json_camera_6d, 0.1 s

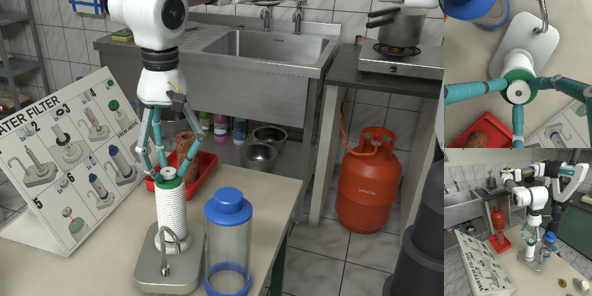R -100 42 768, 0 87 49, -100 -5 8, 32, tips 0 -23 199, 20 11 199, -19 11 199. Camera 618, 0 -87 -49
{"arm": {"position": [-0.100, 0.042, 0.768], "rotation": [-0.091, 0.492, -0.866, -0.996, -0.049, 0.077], "gripper": 0.032, "thumb": [0.000, -0.023, 0.199], "index": [0.020, 0.011, 0.199], "middle": [-0.019, 0.011, 0.199]}}

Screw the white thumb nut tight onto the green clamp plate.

{"arm": {"position": [-0.101, 0.044, 0.767], "rotation": [-0.091, 0.492, -0.866, -0.996, -0.049, 0.077], "gripper": 0.021, "thumb": [0.000, -0.019, 0.199], "index": [0.014, 0.008, 0.199], "middle": [-0.015, 0.008, 0.200]}}
